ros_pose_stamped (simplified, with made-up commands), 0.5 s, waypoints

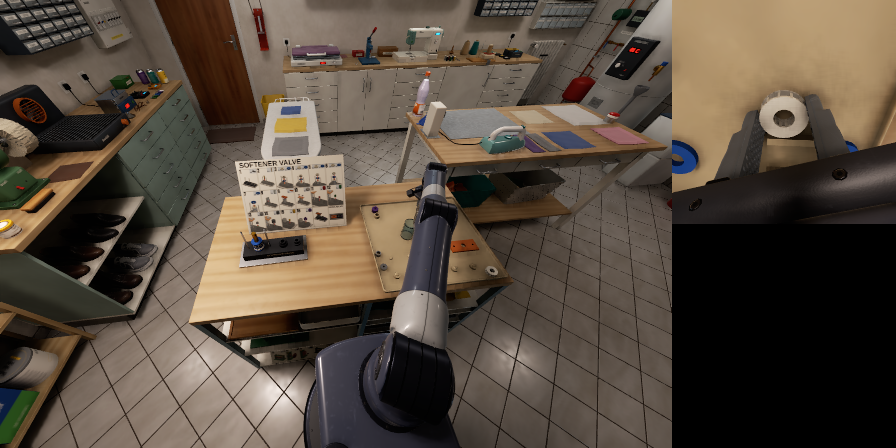R 671 -354 19, 2 -7 -100, 94 33 -1, 38. Base. Head -8 49. Camera 19 141 754, 65 -10 -75, -15 -99 0
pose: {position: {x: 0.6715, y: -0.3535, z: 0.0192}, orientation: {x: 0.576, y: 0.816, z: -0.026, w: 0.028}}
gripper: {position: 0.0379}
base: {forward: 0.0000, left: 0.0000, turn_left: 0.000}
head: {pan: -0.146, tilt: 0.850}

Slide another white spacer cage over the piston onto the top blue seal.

pose: {position: {x: 0.6709, y: -0.3478, z: 0.0490}, orientation: {x: 0.578, y: 0.815, z: -0.026, w: 0.028}}
gripper: {position: 0.0298}
head: {pan: -0.148, tilt: 0.850}
